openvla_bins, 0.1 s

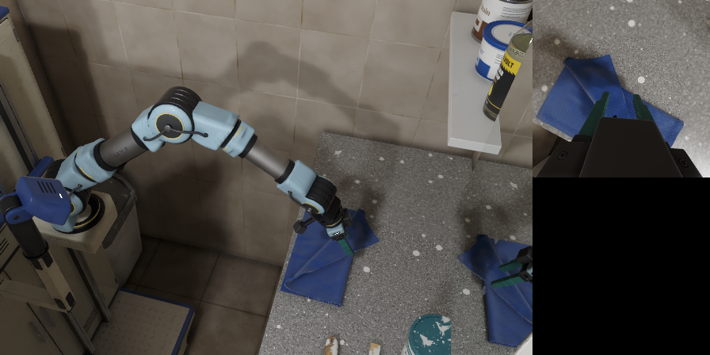R 214 172 1303, 40 55 74, 11 77 -63, 44. Camera 2045, 1 -68 -73

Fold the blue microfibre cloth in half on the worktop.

137 123 133 127 133 141 140
